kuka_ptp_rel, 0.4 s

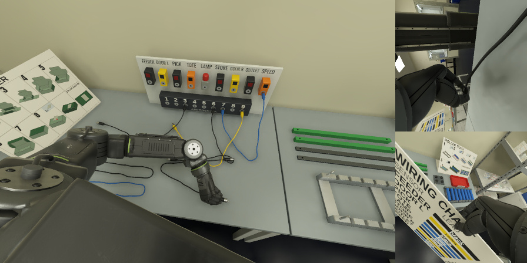R joints 41 113 -43 66 109 -71 -7, 288 -727 1273, -16 11 -98, 83 -52 -19, 0, tips 12 33 104, 17 43 105, 3 42 104, -11 40 102, -23 41 92. L joints 36 41 -78 99 109 -60 -153, 297 20 902, 11 -74 -67, 98 18 -3, 4, tips 13 -26 104, 14 -49 105, 6 -37 56, -9 -35 50, -18 -34 45. Torso joints 872. Base. Head 23 54. Camera 119 26 1532, 53 23 -81, 39 -92 0

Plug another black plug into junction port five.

R: PTP_REL {A1 0.09, A2 0.11, A3 -0.11, A4 0.17, A5 0.03, A6 0.04, A7 0.06}
L: PTP_REL {A1 -0.61, A2 3.54, A3 2.02, A4 3.16, A5 0.64, A6 3.57, A7 3.28}
L: GRIP(0.0)
